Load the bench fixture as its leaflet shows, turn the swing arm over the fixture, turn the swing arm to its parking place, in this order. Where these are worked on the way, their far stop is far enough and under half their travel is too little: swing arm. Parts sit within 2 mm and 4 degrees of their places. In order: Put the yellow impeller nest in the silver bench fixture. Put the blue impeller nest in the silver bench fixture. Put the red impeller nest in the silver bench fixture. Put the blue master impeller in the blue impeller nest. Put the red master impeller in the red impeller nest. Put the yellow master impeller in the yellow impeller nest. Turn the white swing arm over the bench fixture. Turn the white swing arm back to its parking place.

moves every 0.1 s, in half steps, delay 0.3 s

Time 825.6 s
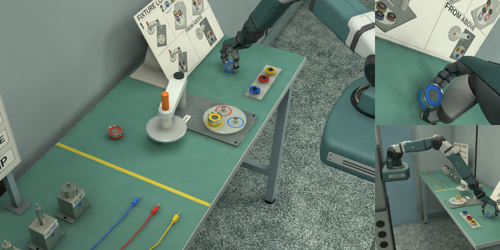C541 R540782651500600500455500589057t515511624i521582625m504583625e583663575

Rt500505500i500495500m500495500
hold
Rt500505500i500495500m500495500
Rt500504500i500495500m500495500
Rt500504500i500495500m500495500
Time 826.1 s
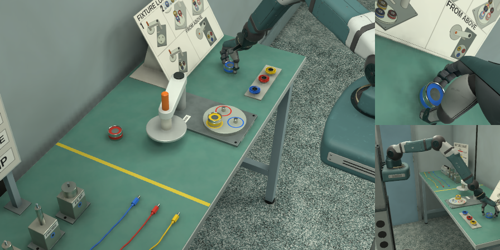C541 R540782651500600500455500589053t515513624i521580625m504581625e583663575

Rt500504500i499500500m500495500
Rt500499500i500501500m500495500
Rt500503500i500497500m500499500
Rt501511499i500492499m500497499
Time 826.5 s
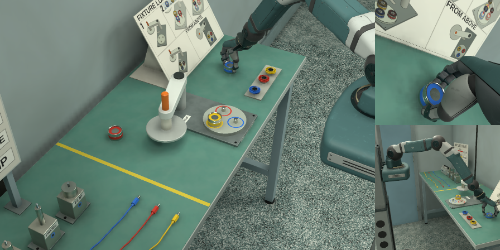C541 R540782651500600500455500589043t515517624i521575625m505575626e583663575

Rt501519497i500488498m500495498
Rt501519496m500494498
Rt501519496i499487498m500492498
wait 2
R500494500
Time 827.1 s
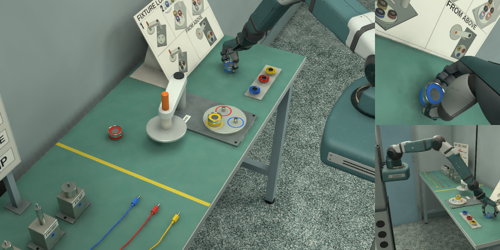C541 R540782651500600500455500589040t515519624i521574625m504574625e583663575

R502478501
R502462501
R501448498
R502446496
R500464500
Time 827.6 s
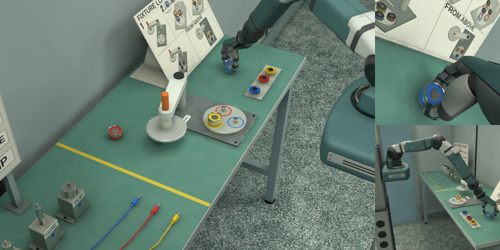C541 R540778651500600500455500589040t515519624i521574626m504573625e583660575

hold
hold
hold
R500488478500498500500
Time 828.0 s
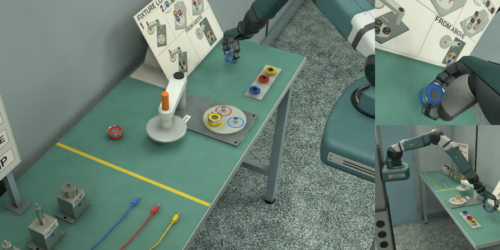C541 R540771650500600500455500589040t515519624i521574626m504573625e584654573

R499480454500496500500
R502476427500492500500
R504480405501492498500
R500484394500490500500
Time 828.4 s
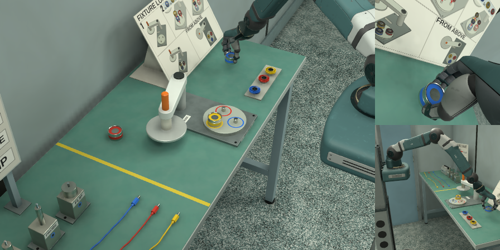C541 R540770648500600500454500589040t515519624i521574626m504573625e584652572

R498490391498490499500
R496490390498488499500
R496488390498488499500
R495494387498486499500
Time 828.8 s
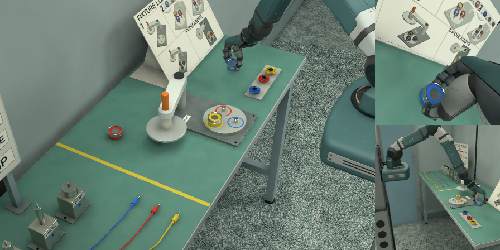C541 R541766628500600501449499586040t515519624i521574626m504573625e583640566

R496502385498486499500
R499510385498484499500
R498512386500484500500
R495514387500482500500
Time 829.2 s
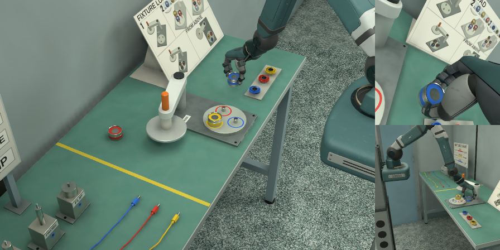C541 R540764604500600501440500580040t515519624i521574626m504573625e580631558

R492514393498482499500
R493512413498486499500
R493510440497490501500
R496506469
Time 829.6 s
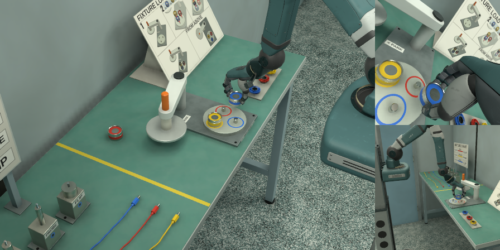C541 R540767581500600501431499572040t515519624i521574626m504573625e575628551

R497502487500498500500
R497500496500498500500
R498500499
hold
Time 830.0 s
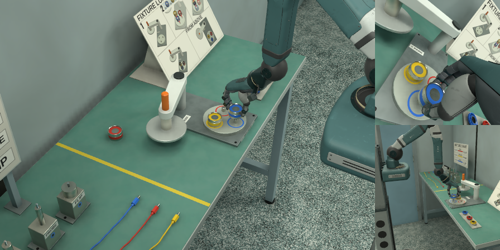C541 R539769570500600500426500568040t515519624i521574626m504573625e570629547

R501510498
R504520497
R504524497
R503522499
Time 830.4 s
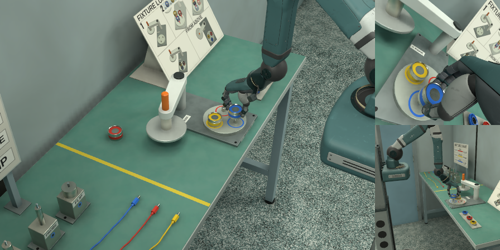C541 R539769570500600500426500567040t515519624i521574626m504573625e570629547

R504522497
R501520498
R501512498
hold
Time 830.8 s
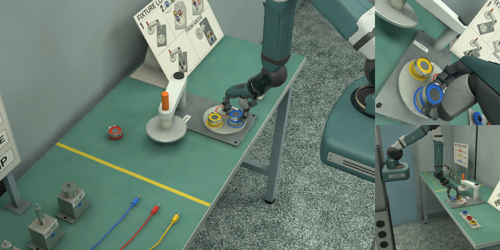C541 R540774569500600500426500567040t515519624i521574626m504573625e568633549

hold
Rt500510499i500493499m500496499
Rt500499500i500499500m500499500
R500500500t500498500i500502500m500502500
Rt500496500i500504500m500504500
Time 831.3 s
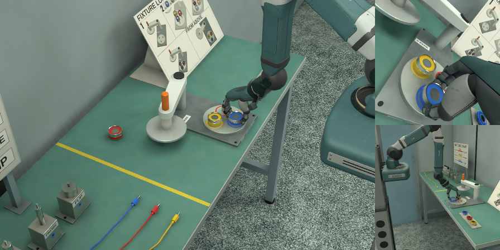C541 R540776569500600500426500567040t514519624i521574626m504573626e566636550

Rt501494500i500507500m500508500
hold
Rt501497500i500503500m500504500
hold
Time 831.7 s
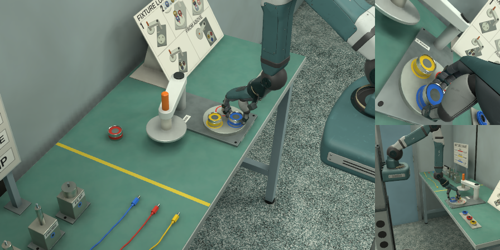C541 R540776569500600500426500567047t514515625i521577626m504577626e566636550

R500492500t500501500m500499500
R502474501
R498460499
R489450499500498500500
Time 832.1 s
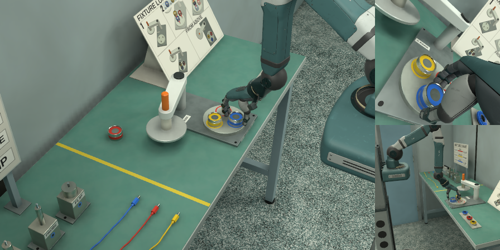C541 R540776569500600500426500567055t515512625i521582626m504582626e566636550

R471444499500494500500
R446434499500492500500
R428432499500490500500
R419434501500488500500
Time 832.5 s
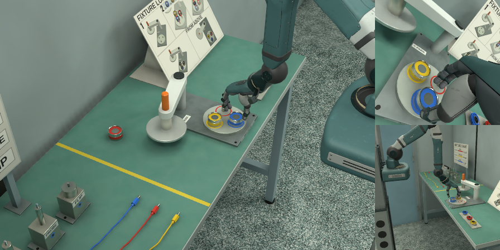C541 R538767569500600500425500566054t515512625i521582626m504581626e571626544

R412440500498486499500
R407446497498488499500
R403456495498488499500
R400466493499488497500
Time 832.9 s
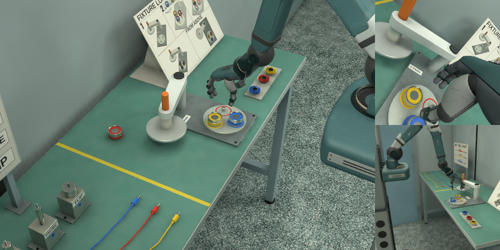C541 R525755569500600500421500561054t515512625i521582626m504581626e573619537

R394476492499486497500
R392482491499488497500
R393492490498488499500
R394502488499490497500
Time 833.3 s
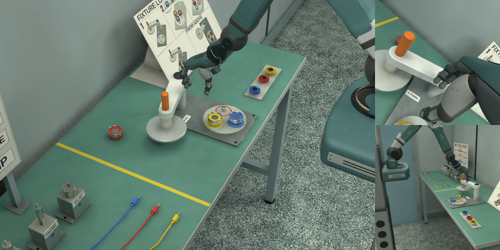C541 R505745569502600499415502553054t515512625i521582626m504581626e571618532

R395516486499490497500
R398528483498490499500
R406540481498490499500
R411550481500492500500
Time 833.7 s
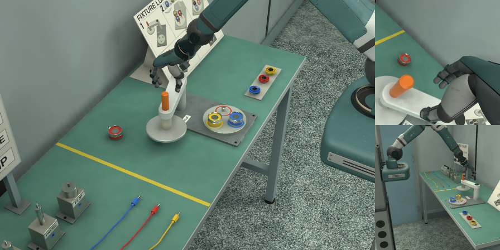C541 R483743567505600498411505545054t515512625i521582626m504581626e562626531

R415560481500492500500
R420568481500492500500
R429574481501494503500
R438578481501494503500
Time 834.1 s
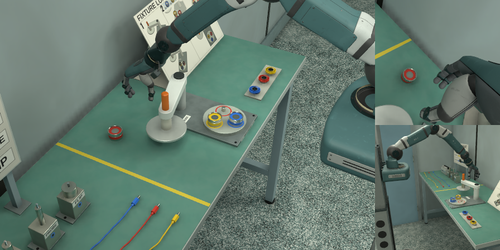C541 R462751564507600497408508539054t515512625i521582626m504581626e550642530

R455570486501496503500
R473558491501498503500
R488536496
R498516499
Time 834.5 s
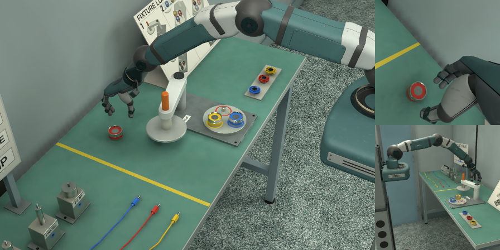C541 R446766560508600497406508534054t515512625i521582626m504581626e541665529

R500504500
hold
hold
R497518501t500498500i500501500m500502500
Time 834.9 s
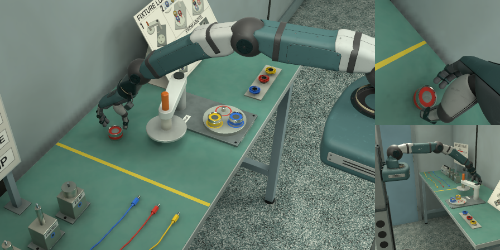C541 R443774559507600497406508533054t515512625i521582626m504581626e540676529

R496536500
R497542501
R498532499
R501518498
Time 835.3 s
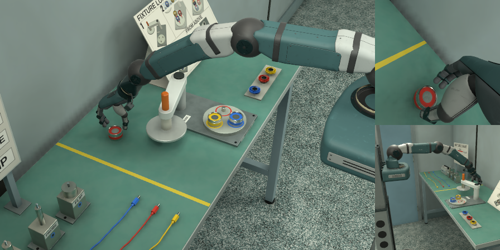C541 R443777559507600498406507533055t515512625i521582626m504582626e540681529

hold
hold
hold
Rt500505500i500496500m500494500
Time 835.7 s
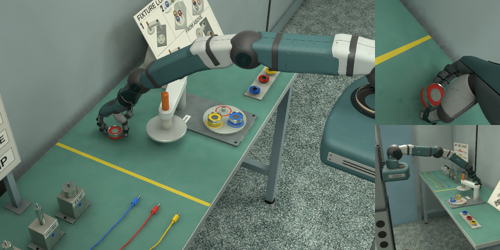C541 R442783558507600497406507533057t515511625i521582626m504583626e540685528

hold
Rt500505500i500496500m500494500
Rt500504500i500494500m500494500
Rt500504500i500494500m500494500
Rt500504500i500493500m500499500
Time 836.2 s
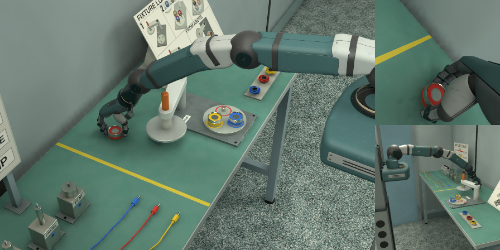C541 R442783558507600498406507533048t515515625i521579626m504577626e540685528

Rt500501499i500498499m500498499
Rt501508499i500495499m501496499
Rt501515497i500490498m501494498
Rt501520496i499488497m500493498
hold
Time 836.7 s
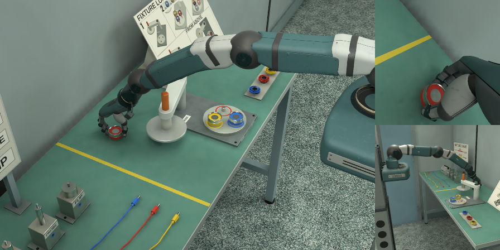C541 R442783558507600498406507533043t515516625i521574626m504575626e540685528

Ri499488497m500492498
hold
R499496502
R499486502
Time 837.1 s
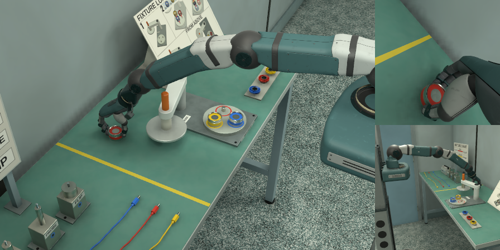C541 R442783558507600497406507533040t515518624i521573625m504573625e540685528

R500470500
R500454500
R500442500
R500452500
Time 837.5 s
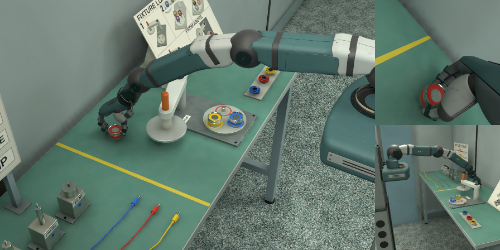C541 R442780558507600498406507533040t515518624i521573625m504573625e540682529

R500476500
hold
hold
hold
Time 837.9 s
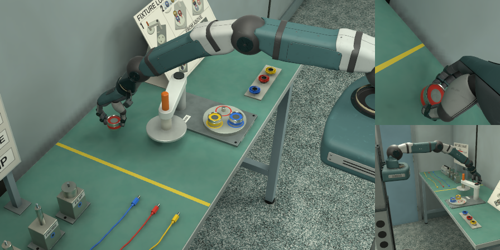C541 R442771558506600498406507533040t515518624i521573625m504573625e540674528

R508478502
R520456506
R537436510500504500500
R557426516500506500500
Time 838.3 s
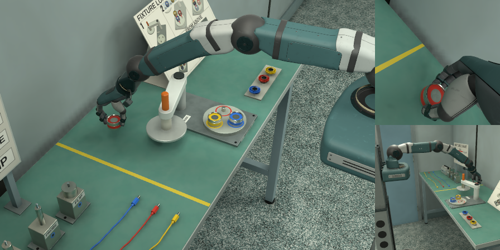C541 R442771558507600497406507533040t515518624i521573625m504573625e540674528

R570424521500506500500
R578428523500508500500
R585436523499510497500
R591446524499510497500
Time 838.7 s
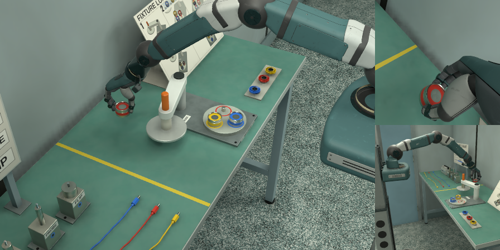C541 R451757561506600498407506536040t515518624i521573625m504573625e544656529

R598456528499512497500
R604464529499512497500
R609478534499514497500
R610494536501514498500
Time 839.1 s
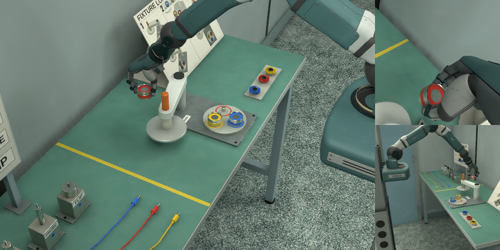C541 R470745566506600497410506542040t515518624i521573625m504573625e554635530

R607510537501516498500
R603522535499516497500
R600534534499516497500
R597544530500516500500
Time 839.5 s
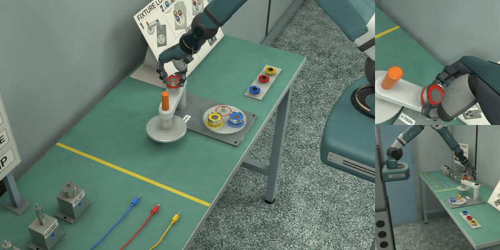C541 R492741572505600497414506551040t515518624i521573625m504573625e566622532

R591554529500516500500
R585564528501516498500
R577572526501514498500
R567574523501512498500
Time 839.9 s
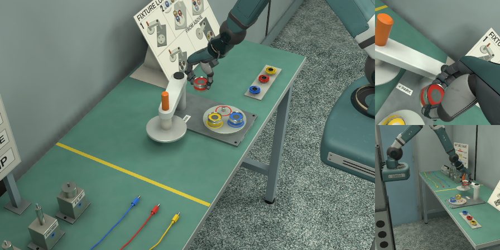C541 R513749578505600496421506561040t515518624i521573625m504573625e572620537

R547562518500510500500
R528546510
R513524505
hold
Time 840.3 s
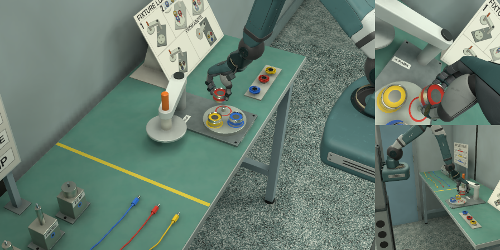C541 R528765583505600495428507569040t515518624i521573625m504573625e572626546

R502500501500500500500
hold
hold
R499510502
R499522502
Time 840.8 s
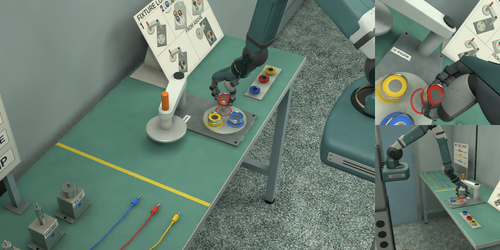C541 R530769584505600495429507570040t515518624i521573625m504573625e570631550

R500526500
R500522500
R500520500
R500518500
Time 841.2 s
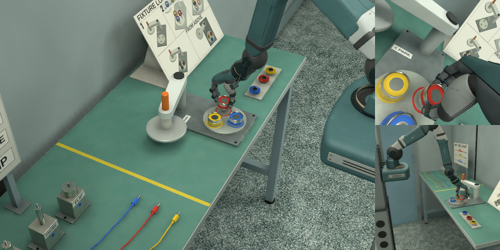C541 R530772584505600495429507570040t515518624i521573625m504573625e569633551

R500512500
hold
hold
Rt500514498i500491499m500494499
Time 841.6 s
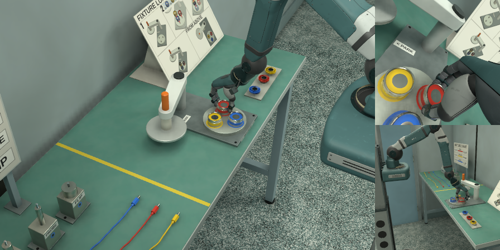C541 R530777584505600495429507570040t515518624i521573625m504573625e568637552

Rt500505500i500497500m500498500
Rt500499500i500501500m500501500
Rt500497500i500503500m500503500
Rt500495500i500505500m500505500
Rt500494500i500507500m500508500
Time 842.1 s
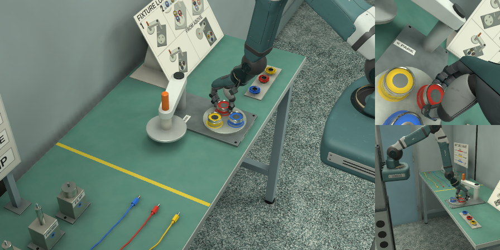C541 R530777584505600495429507570041t515517624i521573625m503573626e568637552

Rt500497500m501506500
Rm501503499
R502498501t500501500
R502484501
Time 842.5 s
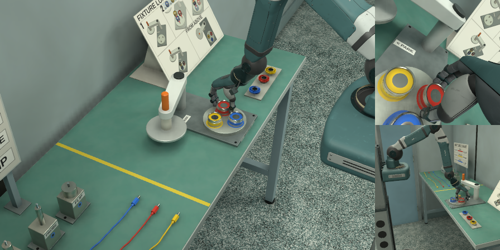C541 R530777584505600495429507570053t515512624i522580625m503580626e568637552

R501466503
R507450508500502500500
R518444518500506500500
R537446537500512500500
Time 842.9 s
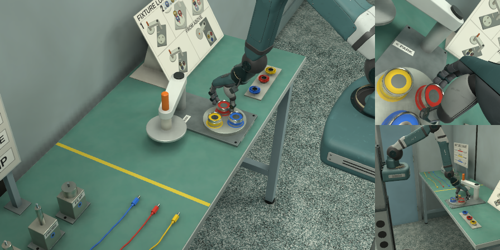C541 R530774584505600495429507570055t515512624i522581625m504582625e568636552

R555452555500518500500
R568470569503522504500
R575490573506524505500
R573516572507522504500
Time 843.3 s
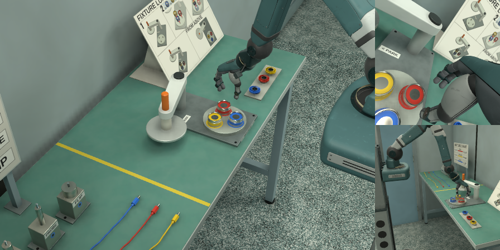C541 R536763590504600495433506574054t515512624i522581625m504582625e575627550

R567534571505520503500
R561548565504518502500
R555554555504516502500
R540552536502510501500
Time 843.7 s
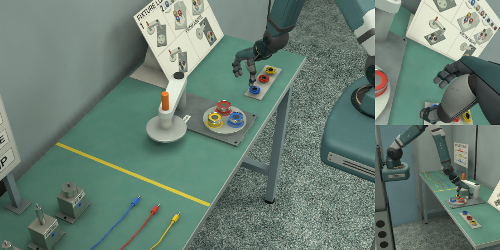C541 R552764606500600499448501586054t515512624i522581625m504582625e585628559

R522542518500506500500
R510524507
hold
hold
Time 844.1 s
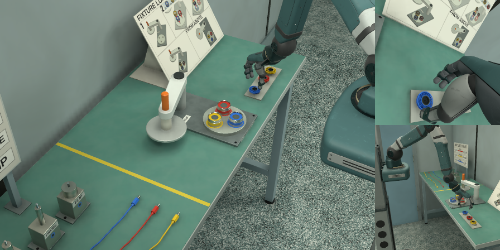C541 R559774614500600500456500590054t515512624i522581625m504582625e587636566

hold
R500514500t500501500i500499500
R500526500t500507500i499496500m500498500
R499530502t500501500i500499500m500500501
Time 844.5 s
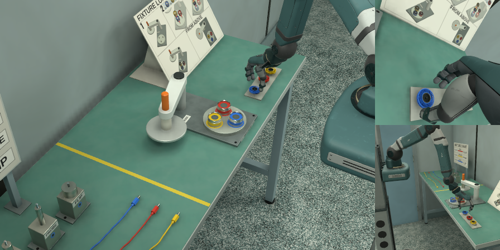C541 R560775615500600500456500590054t515512624i522581625m504582625e587638568

R499524502t500508499i500495500m500497500
R500512500t500498500i500501500m500499500
R501504498i500501500
hold
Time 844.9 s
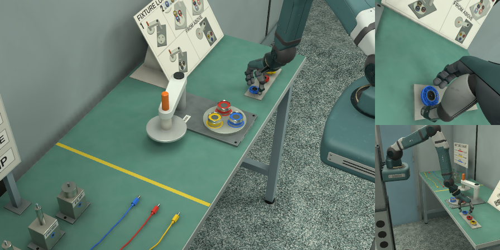C541 R560781615500600500456500590050t515515624i521579625m504581625e587642569

hold
Rt500505500i500495500m500495500
hold
Ri500495500m500495500
Rt500504500i500495500m500495500
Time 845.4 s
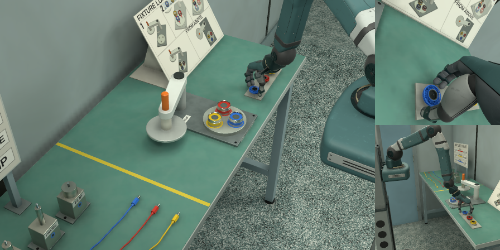C541 R560782615500600500456500590050t515514624i521580625m504580625e586644570

Rt500504500i500495500m500495500
Rt500504500i500495500m500495500
Rt500499500i500499500m500495500
Rt500501500i500499500m499500500
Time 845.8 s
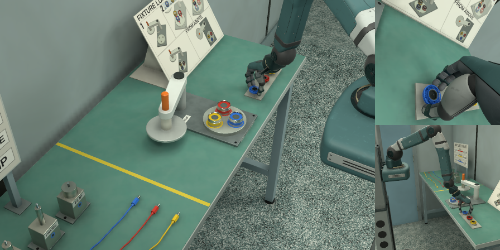C541 R560782615500600500456500590038t515520625i521573625m504573625e586644570

Rt500506499i500496499m500500499
R500498500t501511498i500494499m500499499
R500494500t501511498
R500482500i499493498m500497499
R500470500
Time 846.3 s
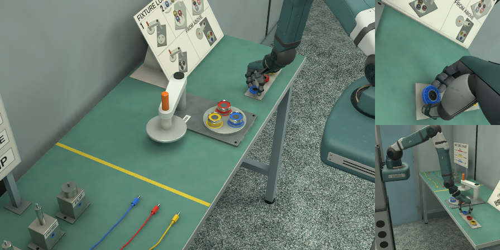C541 R560781615500600500456500590036t515520625i521571626m504570625e586644570

R500458500
R500454500i500493499m500497500
R501468498
hold
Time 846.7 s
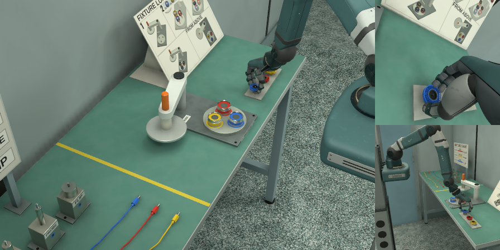C541 R560778615500600500456500590034t515522624i521571625m504570625e587641569

hold
hold
R494480490500496500500
R488460476502494501500
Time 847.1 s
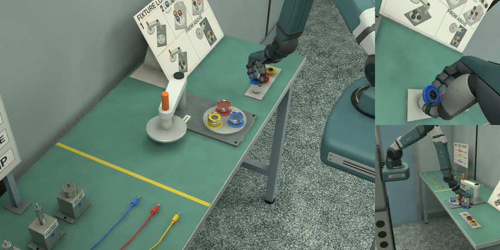C541 R560771614500600500456500590034t515522624i521571625m504570625e588635566

R479448449502490501500
R469450425500486500500
R459456409498482499500
R456466403498478499500
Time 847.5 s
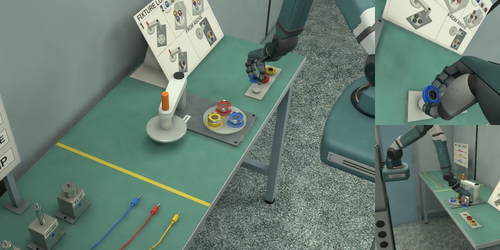C541 R558766611500600501454499589033t515522624i521571625m504570625e588628561

R453482399500476500500
R452500396500476500500
R452522401498476499500
R456536410498478499500
